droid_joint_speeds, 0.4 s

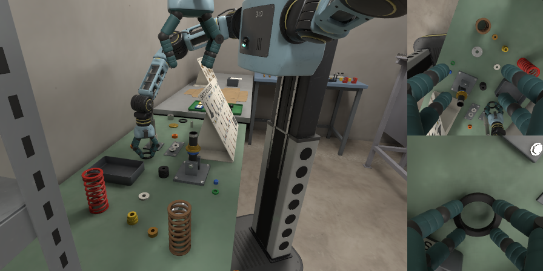R joints 74 23 -126 67 -89 45 44, 486 -175 35, 1 0 -100, -100 -8 -1, 30, tips 19 -20 129, 19 26 130, -19 25 130, -19 -19 130. L joints 105 67 -82 116 -75 106 48, 403 264 465, 0 0 -100, 100 -8 0, 55, tips 19 36 131, 19 -36 131, -19 -36 131, -19 36 131. Torso joints 810. Base. Camera 522 731 511, -29 -87 -40, -95 30 3

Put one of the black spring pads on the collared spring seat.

[0.01, 0.00, 0.00, 0.01, 0.00, 0.01, 0.01, 0.86, 0.000, 0.000, 0.000, 0.000, 0.000, 0.000, 0.000, 0.000, 0.000, 0.000, 0.000, 0.000, 0.00, 0.00, 0.00, 0.00, 0.00, 0.00, 0.00, 0.50, 0.000, 0.000, 0.000, 0.000, 0.000, 0.000, 0.000, 0.000, 0.000, 0.000, 0.000, 0.000, 0.000, 0.000, 0.000, 0.000]
